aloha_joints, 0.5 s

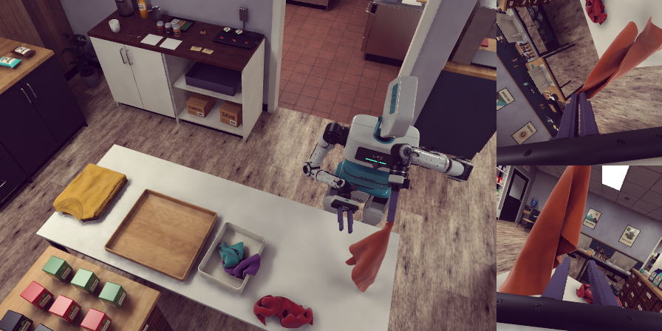R joints 1 15 -41 133 -40 -46 26, 496 -53 272, 97 23 2, 22 -93 29, 35. L joints 130 13 -86 75 77 -96 -43, 584 70 579, 75 13 -64, -65 24 -72, 4. Torso joints 402. Base. Camera 1414 -186 1721, -59 -23 -77, -36 93 -1
[2.276, 0.224, -1.492, 1.301, 1.349, -1.683, -0.748, 0.03, 0.016, 0.267, -0.711, 2.316, -0.701, -0.808, 0.461, 0.28, 0.402, 0.000, 0.000, 0.000]

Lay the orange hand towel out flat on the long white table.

[2.276, 0.227, -1.491, 1.305, 1.349, -1.683, -0.746, 0.01, 0.028, 0.213, -0.765, 2.268, -0.849, -0.820, 0.635, 0.24, 0.402, 0.000, 0.000, 0.000]
